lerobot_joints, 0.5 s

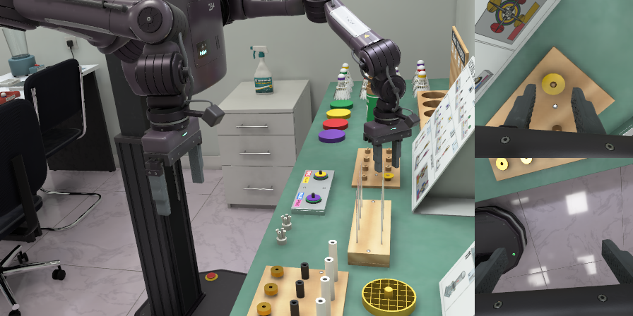R joints 26 116 -33 111 -77 20 101, 322 -516 234, 0 0 -100, 0 -100 0, 110. L joints 90 4 -120 57 -65 16 100, 577 54 51, -1 0 -100, -72 -69 0, 41. Torso joints 732. Camera 771 -1191 618, -41 83 -38, 91 40 -11
{"right_j1.pos": 25.9, "right_j2.pos": 115.7, "right_j3.pos": -33.0, "right_j4.pos": 111.1, "right_j5.pos": -77.1, "right_j6.pos": 19.7, "right_j7.pos": 100.5, "right_grip.pos": 100, "left_j1.pos": 90.5, "left_j2.pos": 4.2, "left_j3.pos": -119.7, "left_j4.pos": 57.2, "left_j5.pos": -64.7, "left_j6.pos": 16.2, "left_j7.pos": 100.3, "left_grip.pos": 37, "t1.pos": 732.5}

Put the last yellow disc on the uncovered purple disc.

{"right_j1.pos": 25.9, "right_j2.pos": 115.7, "right_j3.pos": -33.0, "right_j4.pos": 111.1, "right_j5.pos": -77.1, "right_j6.pos": 19.8, "right_j7.pos": 100.5, "right_grip.pos": 100, "left_j1.pos": 89.3, "left_j2.pos": 3.7, "left_j3.pos": -120.2, "left_j4.pos": 55.6, "left_j5.pos": -63.8, "left_j6.pos": 15.8, "left_j7.pos": 99.9, "left_grip.pos": 37, "t1.pos": 732.5}
